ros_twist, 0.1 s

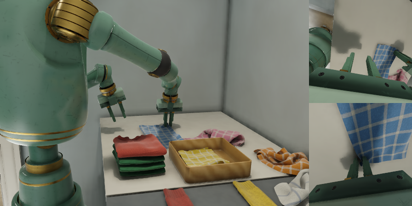R 560 -10 819, 8 18 -98, -91 41 0, 14. L 344 68 870, 33 -3 -94, 86 -39 32, 36. Base. Camera -233 -977 1222, 58 78 -24, 81 -59 1

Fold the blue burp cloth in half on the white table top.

right_twist: {linear: {x: -0.013, y: 0.005, z: 0.003}, angular: {x: 0.00, y: 0.00, z: 0.00}}
right_gripper: {position: 0.009}
left_twist: {linear: {x: 0.000, y: 0.000, z: 0.000}, angular: {x: 0.00, y: 0.00, z: 0.00}}
left_gripper: {position: 0.036}
cmd_vel: {linear: {x: 0.000, y: 0.000}, angular: {z: 0.00}}
